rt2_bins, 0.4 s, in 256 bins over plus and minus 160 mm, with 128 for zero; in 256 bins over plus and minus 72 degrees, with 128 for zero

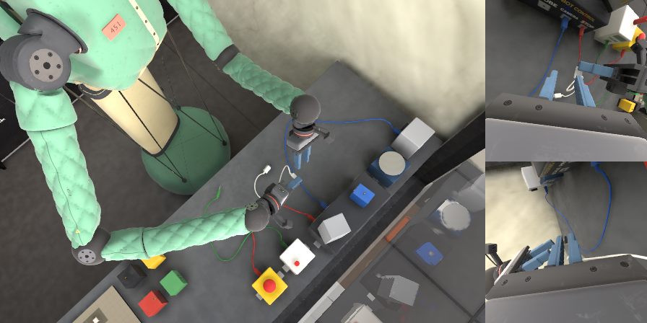R 748 -129 139, 31 85 -42, -15 -40 -91, 10. L 737 -67 170, 20 -46 -87, -31 -87 39, 34. Base. Camera 825 -440 1336, -22 24 -95, 89 44 -9

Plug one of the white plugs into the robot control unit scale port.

0 128 128 128 128 128 128 255 121 100 110 126 129 128 177 128 128 128
